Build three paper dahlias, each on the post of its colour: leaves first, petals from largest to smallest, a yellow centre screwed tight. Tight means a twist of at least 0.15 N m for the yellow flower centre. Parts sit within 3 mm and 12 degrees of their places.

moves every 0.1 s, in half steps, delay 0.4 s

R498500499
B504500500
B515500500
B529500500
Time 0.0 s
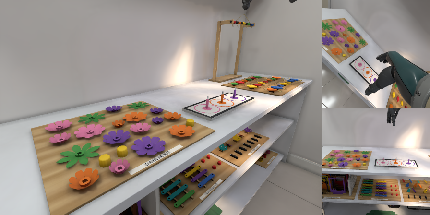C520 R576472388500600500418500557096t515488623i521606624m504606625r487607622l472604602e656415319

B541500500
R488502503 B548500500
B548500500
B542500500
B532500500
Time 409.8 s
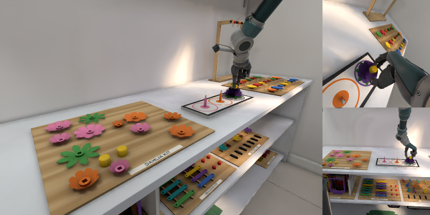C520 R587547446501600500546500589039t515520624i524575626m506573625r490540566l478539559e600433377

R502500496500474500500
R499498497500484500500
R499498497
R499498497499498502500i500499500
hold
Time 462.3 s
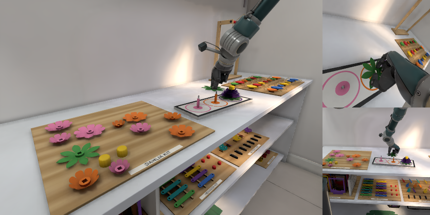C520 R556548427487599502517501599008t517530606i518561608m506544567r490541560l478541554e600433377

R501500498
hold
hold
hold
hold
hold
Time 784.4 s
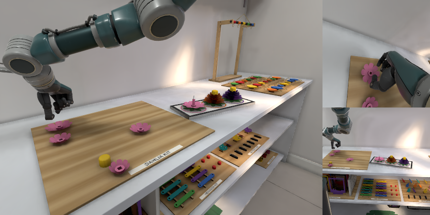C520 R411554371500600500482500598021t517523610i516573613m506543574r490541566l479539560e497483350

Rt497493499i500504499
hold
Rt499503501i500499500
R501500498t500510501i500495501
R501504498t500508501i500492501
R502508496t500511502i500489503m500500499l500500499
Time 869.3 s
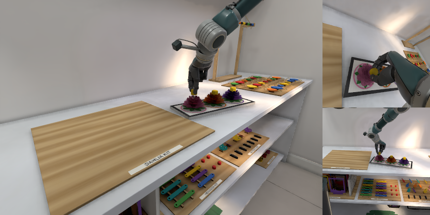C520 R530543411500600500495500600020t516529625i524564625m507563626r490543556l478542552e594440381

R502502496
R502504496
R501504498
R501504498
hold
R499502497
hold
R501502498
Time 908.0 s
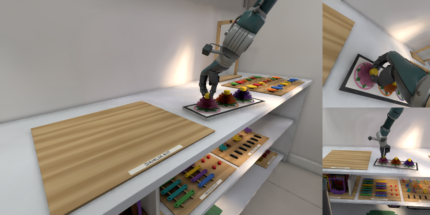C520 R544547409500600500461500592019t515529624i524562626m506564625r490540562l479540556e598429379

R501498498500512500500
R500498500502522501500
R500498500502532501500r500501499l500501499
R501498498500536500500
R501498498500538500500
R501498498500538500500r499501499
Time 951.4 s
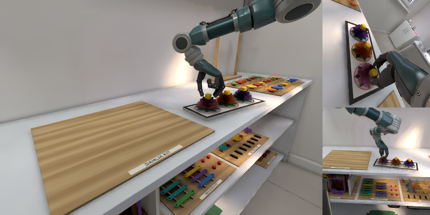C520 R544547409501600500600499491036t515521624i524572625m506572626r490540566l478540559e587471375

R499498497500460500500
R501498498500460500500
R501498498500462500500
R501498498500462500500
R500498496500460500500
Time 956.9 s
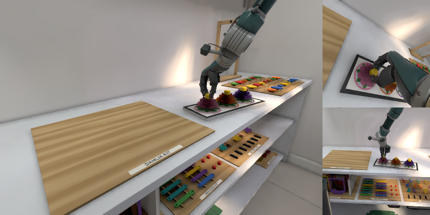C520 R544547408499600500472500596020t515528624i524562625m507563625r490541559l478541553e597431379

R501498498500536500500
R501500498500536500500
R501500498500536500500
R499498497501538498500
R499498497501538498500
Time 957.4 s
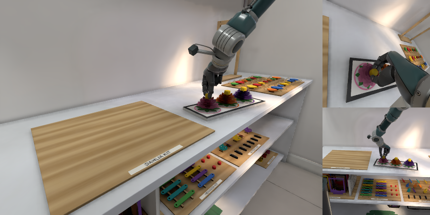C520 R544547409500600501507500600020t515528624i524561625m506563625r490542558l478541553e598438378

R501500498500536500500
R501500498500536500500
R502498496500536500500t502507498i500498500m500496498l500500499
R499498497500538500500
R501500498500538500500
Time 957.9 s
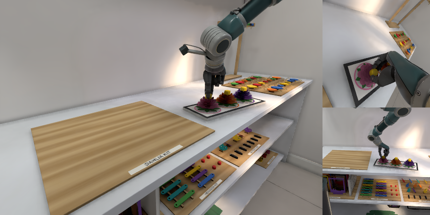C520 R544547409500600500540500592020t514528624i523561625m506563625r490542558l478541553e598447378

R501500498500536500500
R499498497500536500500r500500499e487526501
R499498497500538500500t501508498
R501498498500538500500i499497499m500495498
R501500498501536498500r500501499l500501499
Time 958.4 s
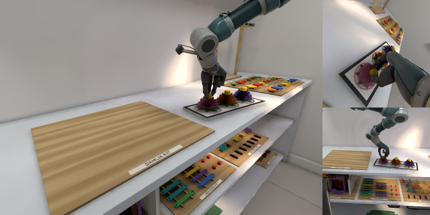C520 R544547409500600500567500575020t515528624i524561625m506563625r490542558l478541552e596454377

R501500498501536498500
R499498497500536500500
R499498497500536500500
R499498497500538500500
R500498496500538500500
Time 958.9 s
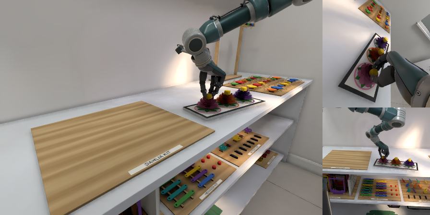C520 R544547409500600500588500548019t515528624i524561625m506563625r490542557l478541552e593462377

R500500496500536500500
R501500498500536500500
R501498498500536500500
R499498497500538500500
R499500497500538500500e487510499
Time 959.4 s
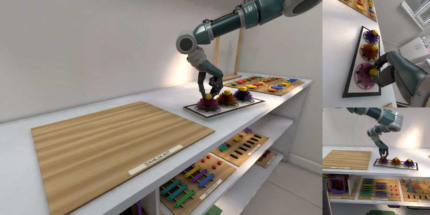C520 R544547409501600500599499515019t515528624i524562625m506563625r490543556l478542551e589468376

R501498498502536501500
R501498498502526501500
R502500496500516500500
hold
R501498498500502500500
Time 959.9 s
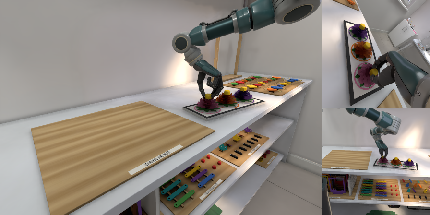C520 R544547409501600499598499481019t515528624i524562625m506563625r490543556l478542551e585473375

hold
hold
hold
hold
hold
hold
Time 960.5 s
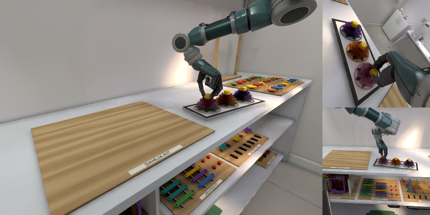C520 R544547409500600500595500468020t515527624i524562625m506563625r490543556l478542551e584474375

Rt500504499i500498499m500497499
Rt501500500i500499500m500499500
Rt500499500i500501500m500501500
Rt500498500i500502500m500502500
Rt500498500i500503500m500503500
Rt500497500i500503500m500503500
Rt500495500i500508500m500507500r500499502l501498502
Rt500497500r500498506l500499503
Rr500499505l501498505
Rr500499502
Ri500501500r500500502
Rr500500502l500500502
R502498496500498500500r500500502
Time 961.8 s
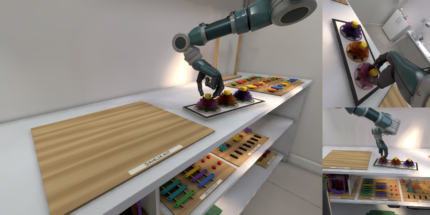C520 R544547409500600500595500467034t515522624i524570625m506571625r490541560l478541554e584474375

R501498498500492500500r500500502l500500502
R501498498500482500500r500500502
R501498498500470500500
R502496496500464500500r500499501l501500501
R502496496500462500500r500499501
R499496497502460501500
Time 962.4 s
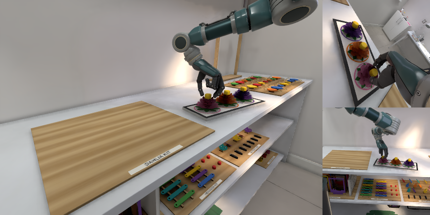C520 R544547409500600500595500470035t515522624i524572625m506572625r490541564l478540558e585473375

R499498497502460501500
R501498498500460500500
R502500496500460500500
R499498497500462500500
R499498497500462500500
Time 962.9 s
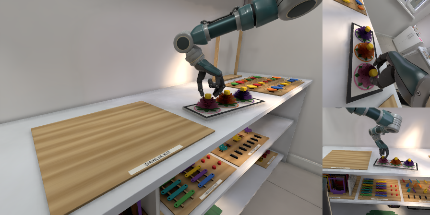C520 R544546409500600500600500505035t515522624i524572625m506572625r490540566l479540559e588468376

R499498497500460500500
R501498498500460500500
R501500498500462500500
R499498497502462501500
R500498496502460501500
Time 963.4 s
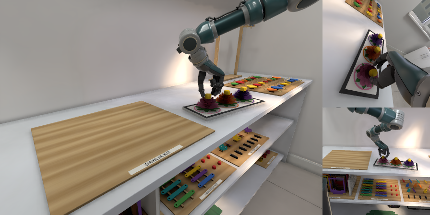C520 R544546409500600500593500537035t515522624i524572625m506572625r490540566l479540559e591464376

R499498497500460500500
R499498497500462500500
R499498497500462500500
R502498496499462502500
R501498498499460502500
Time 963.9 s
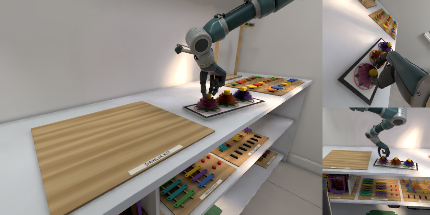C520 R544546409501600501570499571035t515522624i524572625m506572625r490540566l479540559e596455377

R501498498500460500500
R499498497502462501500
R500498496502462501500
R500500496500460500500
R499500497500460500500
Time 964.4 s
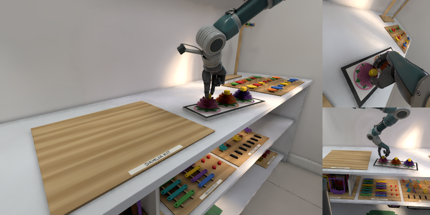C520 R544546409500600500540500592035t515522624i524572625m506572625r490540566l479540559e598445378

R498498499500462500500
R501498498500462500500
R501498498499460502500
R500500496499460502500
R500500496500462500500
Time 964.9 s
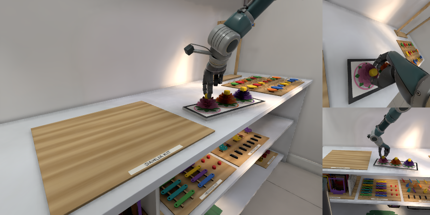C520 R544547409500600500504500600035t515522624i524572625m506572625r490540566l479540559e598436379

R499500497502468501500
R501500498500476500500
R501500498500488500500
R501498498500496500500
hold
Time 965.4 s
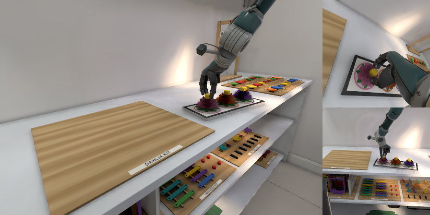C520 R544547408500600500469500595035t515522624i524572625m506572625r490540566l479540559e597429379

hold
hold
hold
R499500497
R496500498
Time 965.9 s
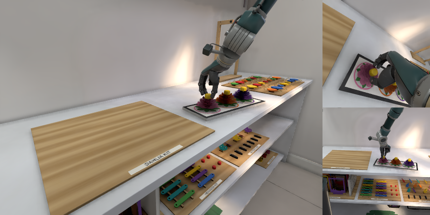C520 R544547409500600500461500592035t515522624i524572625m506572625r490540566l479540559e597428379

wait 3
R502498496t500504500i500496500m500495500
R503498497
Ri500496500m500495500
Rt500503500i500496500m500495500
Rt500503500i500496500m500495500
Ri500496500m500495500
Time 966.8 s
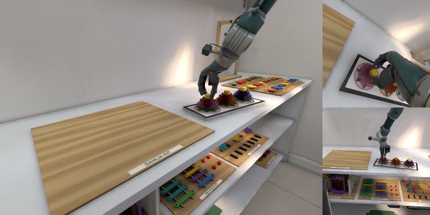C520 R544547409500600500461500592031t515524624i524570625m506569625r490540566l479540559e597429379

Rt500500501i500495500m500495500
Rt500498500m500500499
Ri500495500m500501499
Rt501505499i500499500m500497499
Rt501510498i499497499m500494499r500500497l500500498
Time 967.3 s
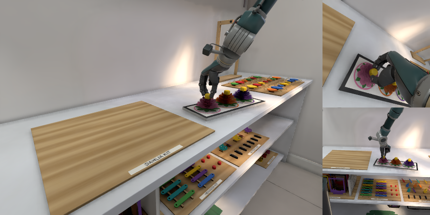C520 R544547409500600500461500592022t515527624i524564625m506563626r490540566l479540559e597428379

Rt501506499i499499499m500496499
Rt500506499i499498499r500500497l500500497
Rm500496499r500500497
Ri500497499l500500498
R500498496502504501500r500501497l500500498
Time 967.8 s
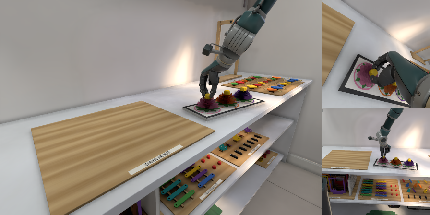C520 R544547409500600500461500592020t515527624i524562626m506562625r490540565l479540559e597428379

R500498496500512500500
R499500497500522500500
R500498500500532500500t501506499r500501499l500501499
R501498498500536500500t502507499m500495498r500501499
R501500498502538501500r500501498l500501498
R499500497502538501500
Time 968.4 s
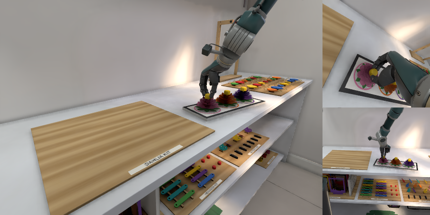C520 R544547408500600500467500594020t514527624i524562625m506562626r490541560l479540555e597430379

R498500499500538500500t501508498
R500498500500536500500t501509498i499497499m499495498r500501499l500501499
R500498500500536500500t502509498
R499500497500538500500r499501499l500501499
R499500497501538498500
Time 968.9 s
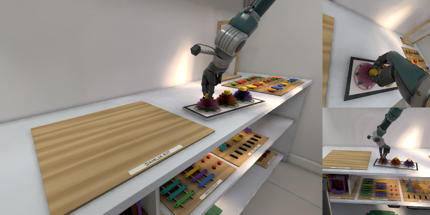C520 R544547409499600501500499600020t514527624i524561625m507561625r490542558l478541553e598437379

R499500497501536498500
R499500497500536500500
R501500498500536500500
R500498500500538500500
R498500499500538500500
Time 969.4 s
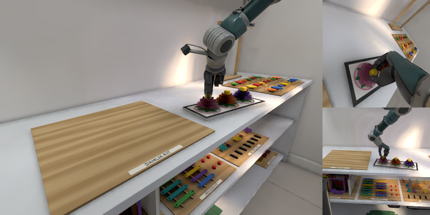C520 R544547409500600501534499594019t515527624i524561625m506561625r490543557l478542551e598445378

R501500498500536500500
R501498498500536500500
R499498497501538498500
R499498497501538498500t500506499i500499500m500496498
R501500498500536500500l501499501
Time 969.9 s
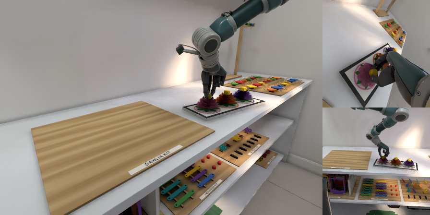C520 R544547409500600500564500577019t515527624i524561625m506561625r489543557l478542551e596454377

R501500498500536500500r500499501
R501500498500536500500e485520500
R501498498500538500500
R501498498500538500500
R501498498500536500500
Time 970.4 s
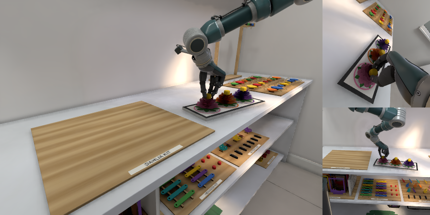C520 R544547409500600500584500554020t514527624i524562625m506561625r489543557l478542552e593461376

R501498498500536500500t502507498m500495498
R502498496501538498500
R501498498501538498500t502508498
R501498498500536500500
R501498498502536501500
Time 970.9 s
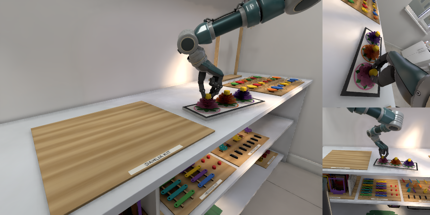C520 R544547409500600500597500522020t514527625i524562625m506562625r490542558l478541552e590467376

R500500496500536500500
R500498496500536500500r500501499
R501498498500528500500i500498499l500500499
R501498498500516500500
hold
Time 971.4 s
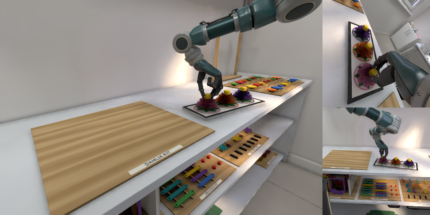C520 R544547409500600500599500485020t515527624i524562625m506561625r490542558l478541552e585473375

R501498498502502501500t501509498i499498500m500494498
hold
Rr500500499l500501500
hold
hold
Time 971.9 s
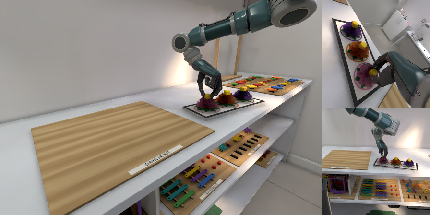C520 R544547409501600499595499468020t515527624i524562625m506561625r490543557l478541552e584475374

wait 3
R503498497t501505499i500499500m500497499
Rt500501500i500499500m500499500
Rt500499500i500501500m500501500
Rt500499500i500502500m500502500
Rt500498500i500503500m500503500
Rt500498500i500504500m500503500
Rt501494500i500508500m500509500r500499502l501498502
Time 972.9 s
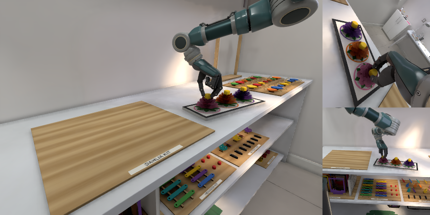C520 R544547409500600500595500467022t514525624i524562626m506562626r490543556l478542551e585474374

Rt501496500r500498506l500499503
Rt501498500i500505500r500499505l501498505
Rt500501500r500499503l500499503
Rr500500502l500500502
Rr500500502l500500502
R499498497500498500500r500500502
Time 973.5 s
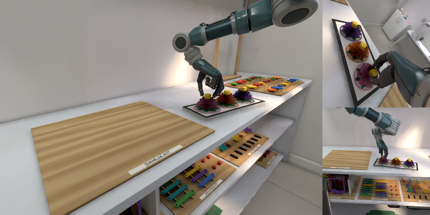C520 R545547409500600500595500467036t515520624i524571626m506571625r490541560l478541554e585474374

R499498497500492500500r500500502
R499498497500482500500r500500502l501500502
R501498498500470500500
R501498498500464500500
R501498498500460500500r500499501l500499501
R502496496500460500500
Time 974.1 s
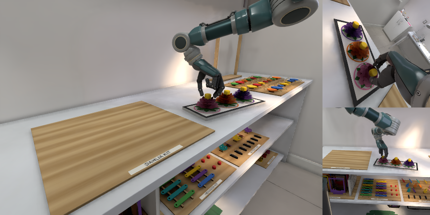C520 R544547409500600500596500474036t515521624i524572626m506572625r490541564l478540558e585474374

R500496496500460500500
R499498497500462500500e512474508
R499498497500462500500
R501498498502460501500
R502498496502460501500
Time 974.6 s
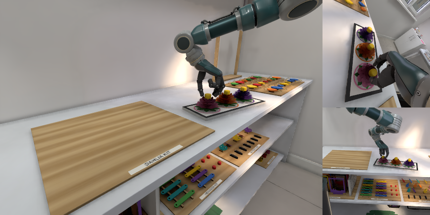C520 R544546409500600500600500509036t515521624i524572626m506572625r490540566l479539560e588469375

R502498496500462500500
R499498497500462500500
R499500497500460500500
R499498497500460500500
R499498497500460500500
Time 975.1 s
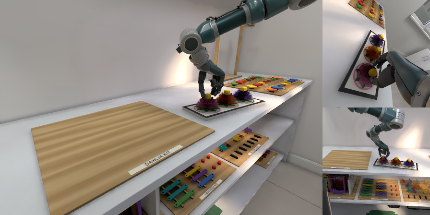C520 R544546409500600500591500541036t515521624i524572626m506572625r490540566l479539560e592463376

R501498498500462500500
R501498498500462500500
R499498497502462501500
R499498497501460503500
R501498498499460502500
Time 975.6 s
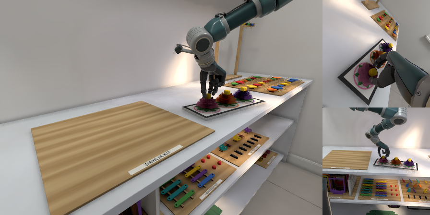C520 R544546409501600500570500571036t515521624i524572626m506572625r490540566l479539560e595456377

R502498496500460500500
R499498497500462500500
R499500497500462500500
R499500497500460500500
R499498497500460500500
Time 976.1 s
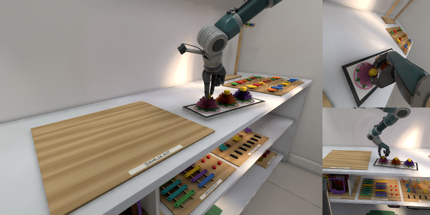C520 R544546409500600500540500592036t515521624i524572626m506572625r490540566l479539560e598447378

R499498497502462501500
R500500496502462501500
R502500496499462502500
R501500498499460502500
R499498497500460500500
